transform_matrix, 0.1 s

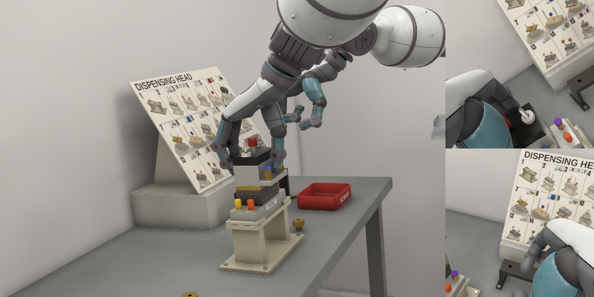R 822 81 202, -7 40 -92, 99 16 0, 14, tips 24 34 133, 26 83 135, 9 54 93. L 791 281 179, 1 0 -100, -99 -17 -1, 57, tips 21 -19 153, 30 -96 155, 6 -96 155. Camera 199 1113 404, 61 -77 -18, -79 -60 -11
right matrix: -0.146 0.987 -0.068 0.822 0.904 0.161 0.396 0.081 0.402 -0.004 -0.916 0.202; gripper: 0.014; thumb: 0.024 0.034 0.133; index: 0.026 0.083 0.135; middle: 0.009 0.054 0.093
left matrix: 0.169 -0.986 0.010 0.791 -0.986 -0.169 -0.004 0.281 0.006 -0.009 -1.000 0.179; gripper: 0.057; thumb: 0.021 -0.019 0.153; index: 0.030 -0.096 0.155; middle: 0.006 -0.096 0.155

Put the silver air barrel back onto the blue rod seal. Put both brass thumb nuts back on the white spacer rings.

right matrix: -0.146 0.987 -0.068 0.822 0.904 0.161 0.396 0.081 0.402 -0.003 -0.916 0.202; middle: 0.009 0.054 0.092
left matrix: 0.169 -0.986 0.009 0.791 -0.986 -0.169 -0.004 0.282 0.006 -0.009 -1.000 0.179; gripper: 0.069; thumb: 0.021 -0.014 0.153; index: 0.030 -0.103 0.155; middle: 0.006 -0.102 0.155
